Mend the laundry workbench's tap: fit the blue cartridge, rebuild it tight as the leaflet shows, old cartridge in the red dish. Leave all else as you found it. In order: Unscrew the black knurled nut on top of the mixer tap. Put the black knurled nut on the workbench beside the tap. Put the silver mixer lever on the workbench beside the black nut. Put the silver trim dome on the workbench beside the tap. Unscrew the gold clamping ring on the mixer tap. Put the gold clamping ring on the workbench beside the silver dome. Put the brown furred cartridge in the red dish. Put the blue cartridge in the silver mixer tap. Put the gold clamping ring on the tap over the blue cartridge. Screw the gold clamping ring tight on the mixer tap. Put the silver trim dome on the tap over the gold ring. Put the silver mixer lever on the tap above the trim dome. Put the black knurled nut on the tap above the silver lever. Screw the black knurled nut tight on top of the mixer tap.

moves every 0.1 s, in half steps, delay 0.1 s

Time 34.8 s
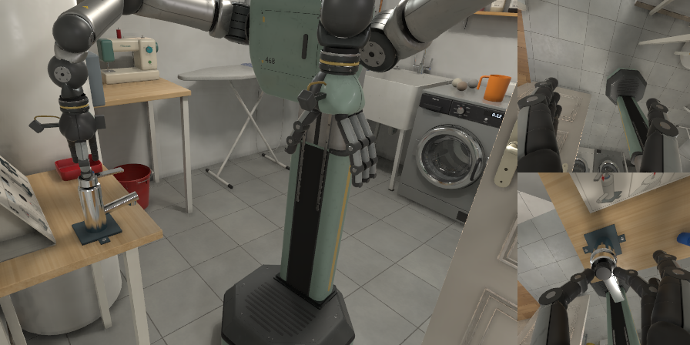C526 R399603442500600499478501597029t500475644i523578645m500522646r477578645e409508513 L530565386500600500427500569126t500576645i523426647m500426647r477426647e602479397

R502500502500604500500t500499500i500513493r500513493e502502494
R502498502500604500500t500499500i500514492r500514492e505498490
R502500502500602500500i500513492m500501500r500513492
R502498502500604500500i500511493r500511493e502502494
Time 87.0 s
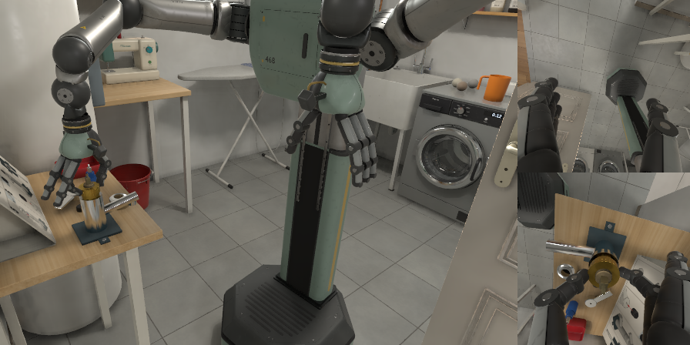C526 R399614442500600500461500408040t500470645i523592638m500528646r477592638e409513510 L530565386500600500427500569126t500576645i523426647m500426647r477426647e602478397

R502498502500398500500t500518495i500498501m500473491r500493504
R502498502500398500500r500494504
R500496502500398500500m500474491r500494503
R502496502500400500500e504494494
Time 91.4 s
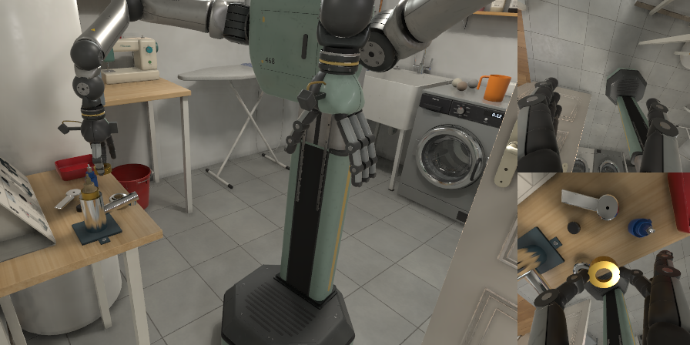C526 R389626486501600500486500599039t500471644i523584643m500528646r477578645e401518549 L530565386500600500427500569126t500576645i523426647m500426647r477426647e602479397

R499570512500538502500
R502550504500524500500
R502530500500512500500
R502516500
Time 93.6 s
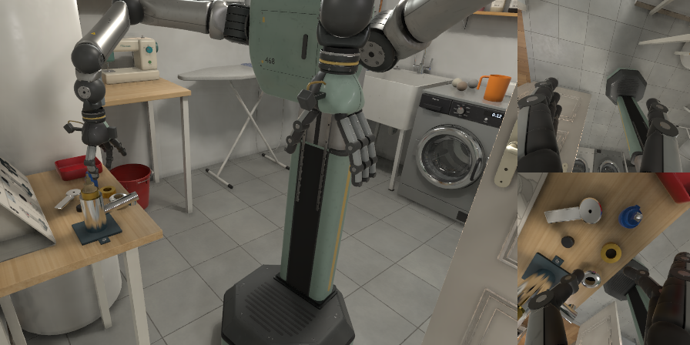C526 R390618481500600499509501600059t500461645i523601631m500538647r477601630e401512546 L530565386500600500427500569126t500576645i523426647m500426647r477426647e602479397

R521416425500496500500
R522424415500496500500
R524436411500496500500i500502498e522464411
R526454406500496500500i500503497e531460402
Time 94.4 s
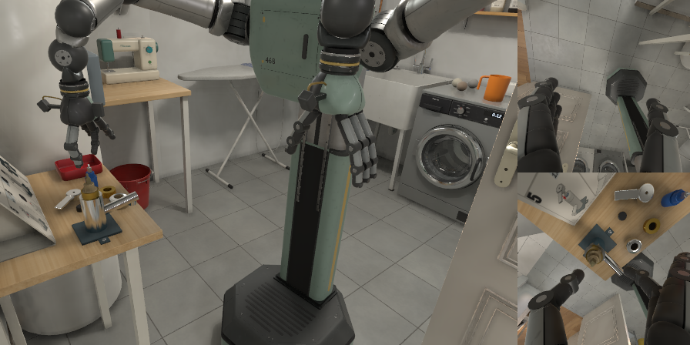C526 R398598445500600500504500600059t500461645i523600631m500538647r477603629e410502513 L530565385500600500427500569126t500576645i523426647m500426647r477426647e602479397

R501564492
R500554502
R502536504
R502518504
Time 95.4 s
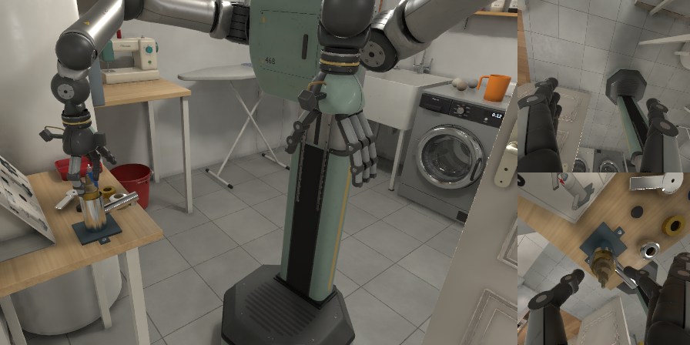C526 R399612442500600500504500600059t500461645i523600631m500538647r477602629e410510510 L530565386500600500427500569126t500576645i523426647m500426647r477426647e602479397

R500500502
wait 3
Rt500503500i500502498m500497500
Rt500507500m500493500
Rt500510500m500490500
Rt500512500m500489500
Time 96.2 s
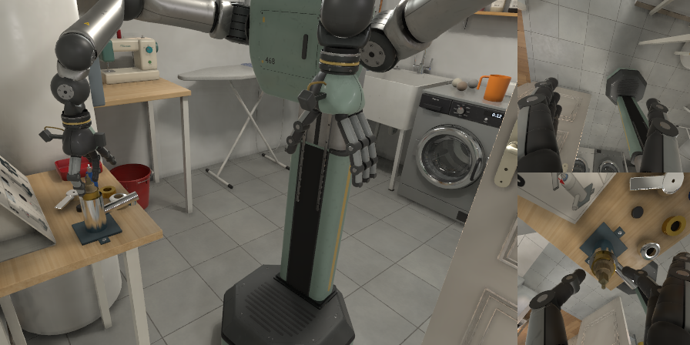C526 R398612442500600500503500600048t500466645i523600632m500532647r477602629e410510510 L530565386500600500427500569126t500576645i523426647m500426647r477426647e602479397

Rt500512500m500488500
Rt500512500m500488500
Rt500512500m500488500
Rt500504499m500494498
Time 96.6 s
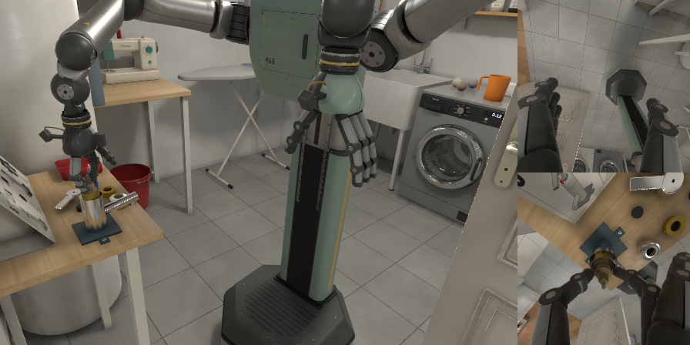C526 R398612442500600500503500600021t500480645i523599632m500518647r477602629e410510510 L530565386500600500427500569126t500576645i523426647m500426647r477426647e602479397

Rt500512495i500501499m500481492r500498502
Rt500521490i500498502m500467482r500495504
Rt500527486i500495504m500461476r500493506
Rt500526487i500494505r500494505
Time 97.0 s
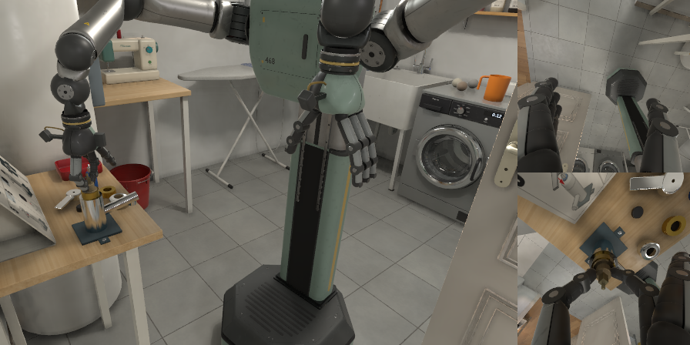C526 R398612442500600500504500600017t500481644i523597634m500516646r477598633e410510510 L530565386500600500427500569126t500576645i523426647m500426647r477426647e602479397

R502482504t500527487i500494504r500494505
R502456504t500526487i500495504m500461476r500493505
R500438506500504500500
R495434512500514500500
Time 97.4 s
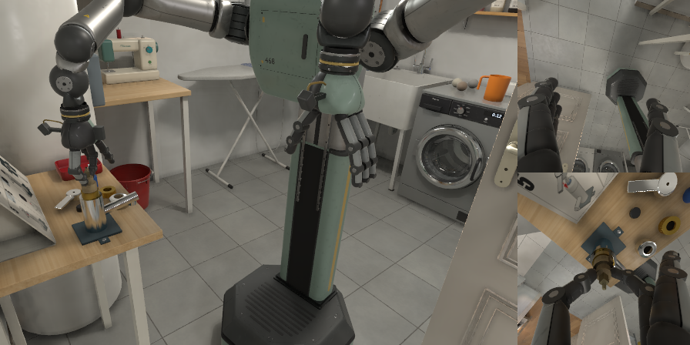C526 R398604443500600500505500600017t500482644i523589640m500516646r477590639e410506512 L530565386500600500427500569126t500576645i523426647m500426647r477426647e602479397

R482446535500526500500r500496502
R461462570500536500500
R445482596500546500500i500499500r500496502e474492580
R436500610500554498500r500495503e476498589
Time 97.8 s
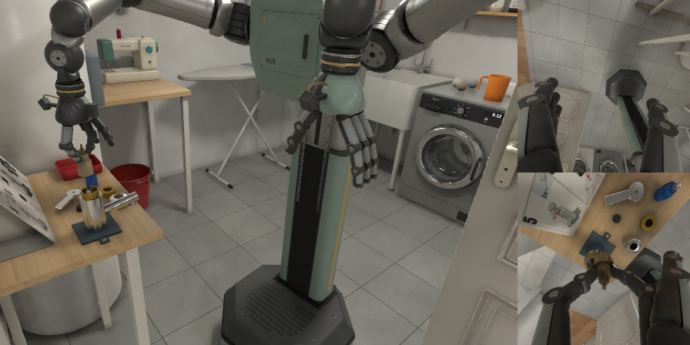C526 R391596456500600500531501595017t500482644i523589640m500516646r477586641e406502525 L530565385500600500427500569126t500576645i523426647m500426647r477426647e602479397

R436512612500558498500i500498501r500495503e480508589
R438520612500560500500i500495503
R440524608500562500500i500494503
R440526610502566500500
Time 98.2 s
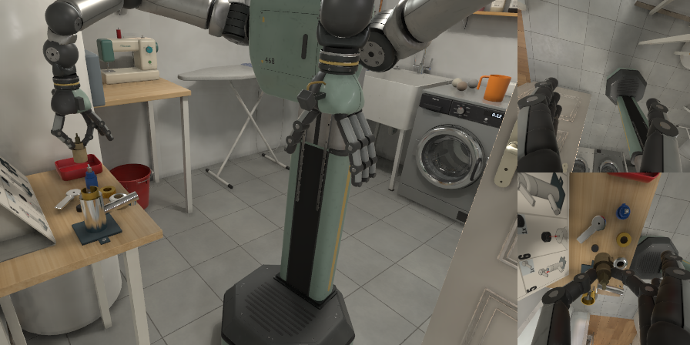C526 R377600480500600499570501571017t500482644i523584642m500516646r477582644e403506546 L530565386500600500427500569126t500576645i523426647m500426647r477426647e602479397

R440528608502566500500
R441534606500566500500i500496502
R443540604500564500500
R445542602502562502500
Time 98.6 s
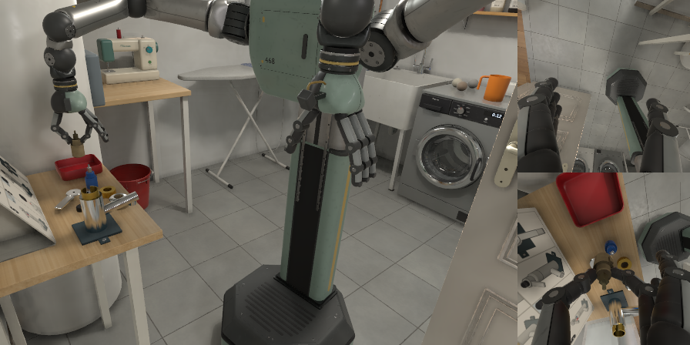C526 R363608504500600499596500528017t500482644i523580644m500516646r477581644e403513562 L530565386500600500427500569126t500576645i523426647m500426647r477426647e602479397

R452544589502558502500
R459544573500554500500
R470540554500550500500
R484536533500542502500
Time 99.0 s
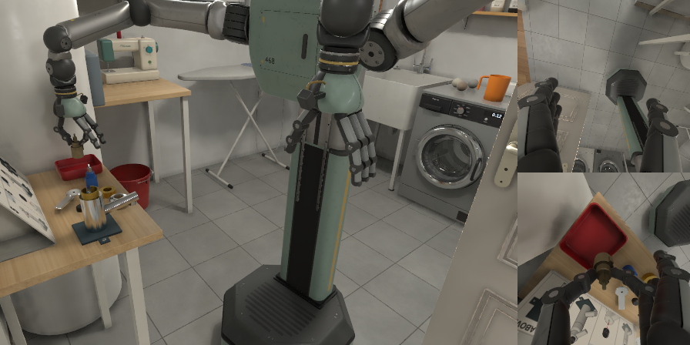C526 R354618521500600500599500486017t500482644i523579645m500516646r477581644e403519568 L530564386500600500427500569126t500576645i523426647m500426647r477426647e602479397

R493526516500530502500
hold
R502498500
hold
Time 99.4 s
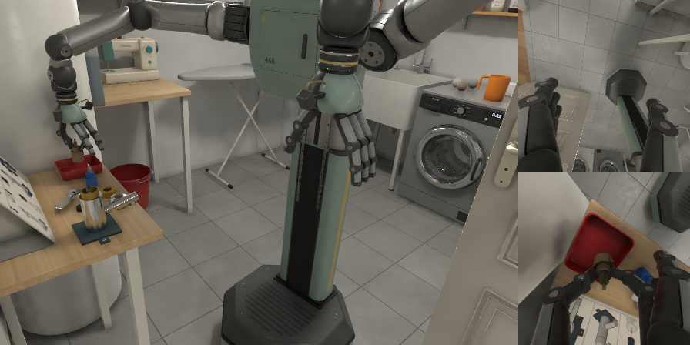C526 R353622522500600500596500473017t500482644i523579645m500516646r477581644e403521569 L530565386500600500427500569126t500576645i523426647m500426647r477426647e602479397

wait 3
R504496500
hold
hold
R504498500500502500500
hold
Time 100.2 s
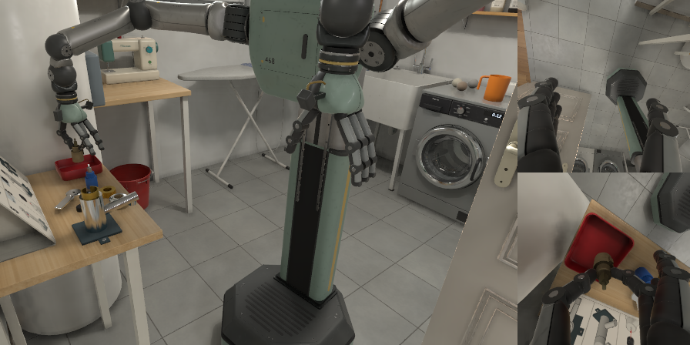C526 R353622522500600500596500472017t500482644i523579645m500516646r477581644e403521569 L530565386500600500427500569126t500576645i523426647m500426647r477426647e602479397

R502500500500500500500
R502516502500500498500
R502536502498500496500
R500542500
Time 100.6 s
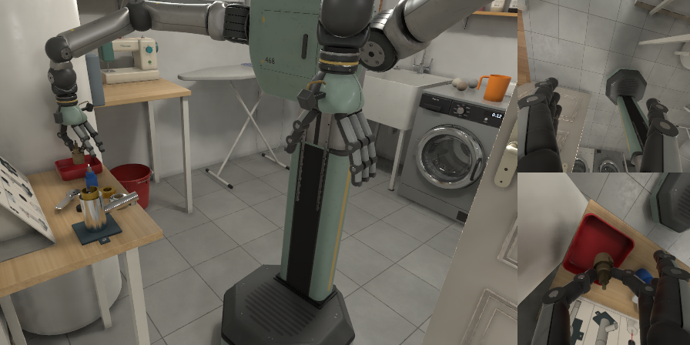C526 R353626523501600499596498472017t500482644i523579645m500516646r477581644e403523567 L530565386500600500427500569126t500576645i523426647m500426647r477426647e602479397

R500536500
R502526500
R504514500
hold
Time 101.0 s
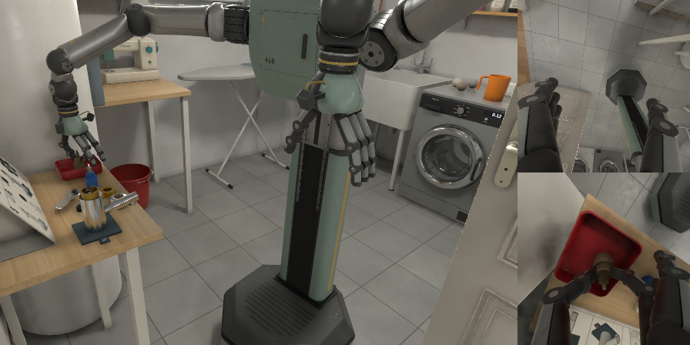C526 R353633522502600499596498472017t500482644i523579645m500516646r477581644e403526565 L530565386500600500427500569126t500576645i523426647m500426647r477426647e602479397

hold
hold
R500500500500498500500t500520491i500499500m500469484
Rt500507498m500489496
R502500500500498500500t500499500i500501500m500500501
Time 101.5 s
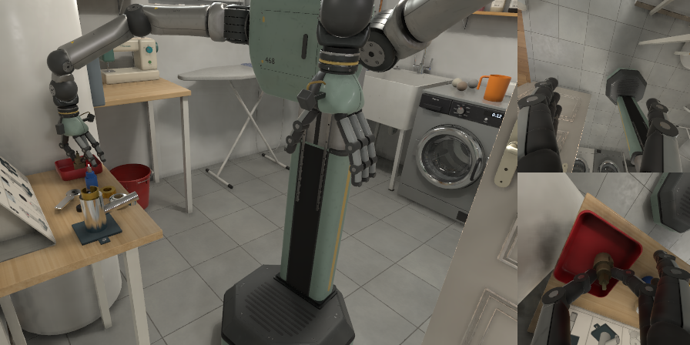C526 R352633522502600499596498473017t500482644i523578645m500517646r477581644e402526565 L530565386500600500427500569126t500576645i523426647m500426647r477426647e602479397

Ri500501500m500501500
Rt500499500
R502500502t500499500m500500499
R502496502t500497500m500502500
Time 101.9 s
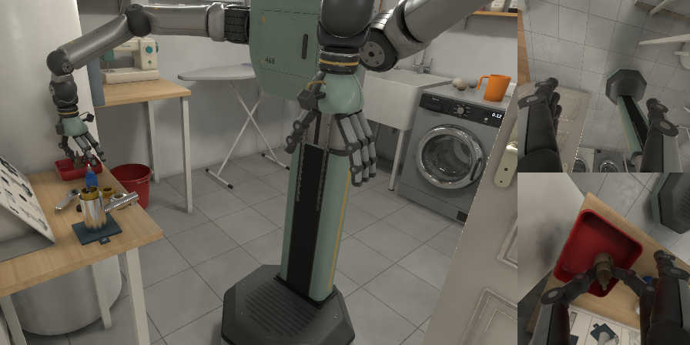C526 R352633522502600499596498473021t500480644i523579645m500519646r477581644e402526565 L530565386500600500427500569126t500576645i523426647m500426647r477426647e602479397

R502490502t500492500i500508496m500507500r500507496
R504470500t500490500i500513492m500509500r500512493
R504450500500498502500t500493501i500517489m500507500r500512492e501472508
R506432496500490502500t500497501i500515489r500510493 Le496500498
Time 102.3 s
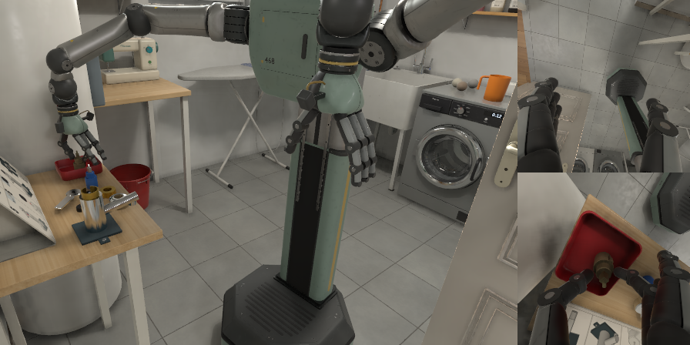C526 R353629522502600499596498474036t500472644i523588640m500526646r477590639e403523567 L530565386500600500427500569126t500576645i523426647m500426647r477426647e602478397

R513422489500480500500i500511492e503464510
R530436472500466500500i500507495r500506495e502470500
R544452449500452502500
R561484436502444502500i500501499r500504497
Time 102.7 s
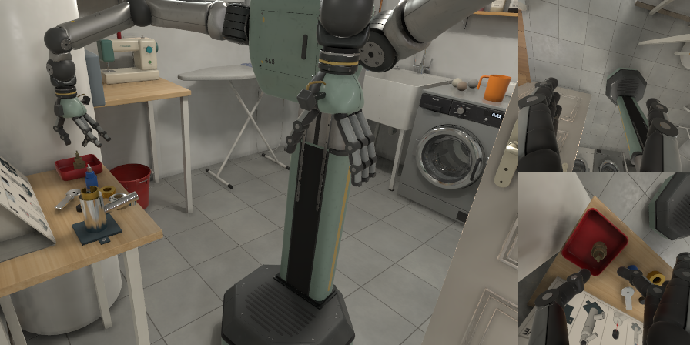C526 R357614518501600499600499494040t500471645i523602630m500528646r477596635e404516569 L530564386500600500427500569126t500576645i523426647m500426647r477426647e602479397

R567506428502440500500
R561520434500442500500i500502498
R548526449500448502500r500504497
R530528470500460502500r500504496
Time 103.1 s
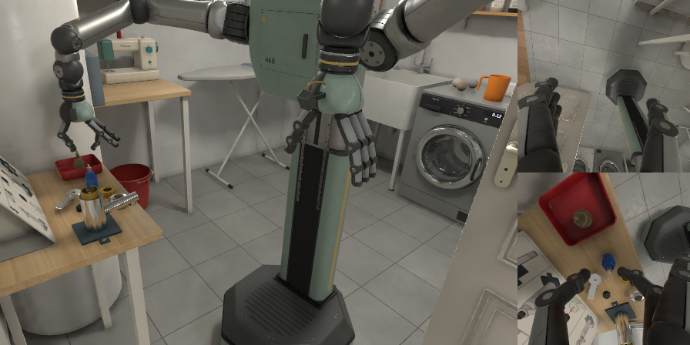C526 R371617502500600500591500542040t500471645i523601631m500528646r477599633e402516562 L530565386500600500427500569126t500576645i523426647m500426647r477426647e602479397

R515524485498474500500r500504496
R506514496498486500500i500503497
R504504500500496500500
hold
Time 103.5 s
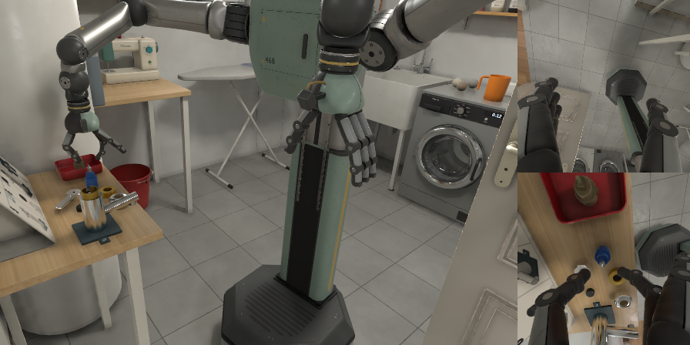C526 R372621500499600499585501553040t500471645i523601631m500528646r477602629e402517560 L530565386500600500427500569126t500576645i523426647m500426647r477426647e602479397

hold
hold
R500516502i500502498
R498532502t500504499i500501499m500495499r500499501
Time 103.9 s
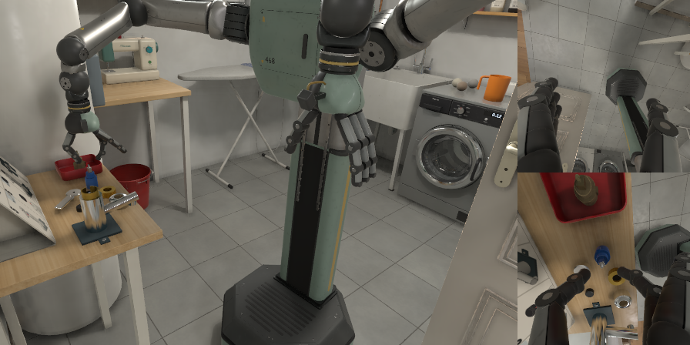C526 R372623500500600500585500553040t500471645i523601631m500528646r477603629e402518560 L530565386500600500427500569126t500576645i523426647m500426647r477426647e602479397

R500538502t500502500i500502498m500499500r500500501
R500536500t500502500m500497500e497510484
R502534500t500506498i500501499m500492498r500496503
R502524500t500499500i500504496m500500501r500499500
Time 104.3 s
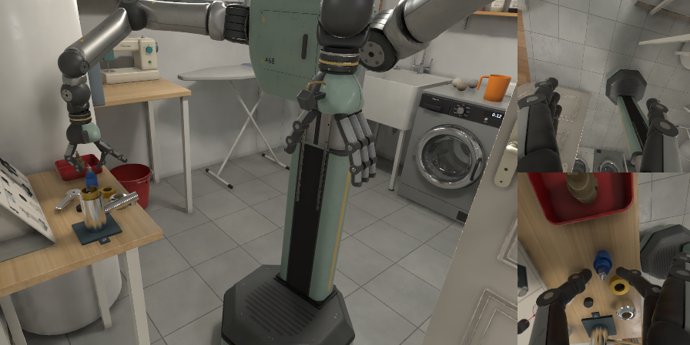C526 R372631499500600500585500553032t500474644i523599632m500524646r477601631e401521557 L530565386500600500427500569126t500576645i523426647m500426647r477426647e602479397

R502516502i500504496r500503497
Rt500497501i500504496r500502498
R502500500i500503498m500502500r500502498
Rr500502498
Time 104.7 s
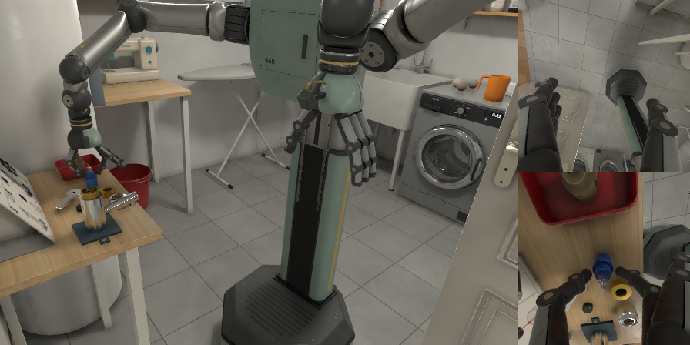C526 R372634500500600500585500553035t500472645i523601631m500526647r477597634e401522556 L530564386500600500427500569126t500576645i523426647m500426647r477426647e602479397

Ri500503497r500506495
hold
Ri500501499
hold
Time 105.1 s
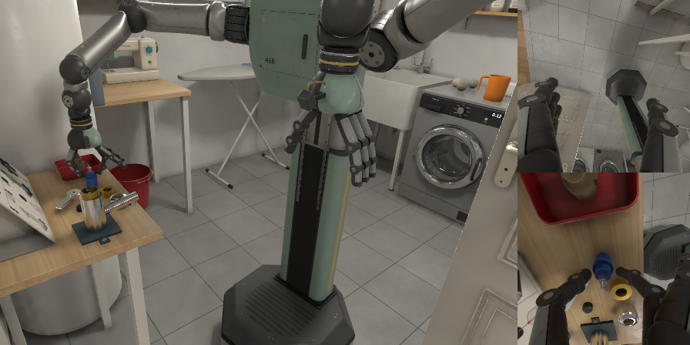C526 R372634499500600500585500553036t500472645i523602629m500526646r477602630e401522556 L530565386500600500427500569126t500576645i523426647m500426647r477426647e602479397

Rt500502500m500499500
R502498500500498500500t500505500m500495500
Rt500508500m500492500
R502498500500498500500t500511500m500489500
Rt500503499m500495499
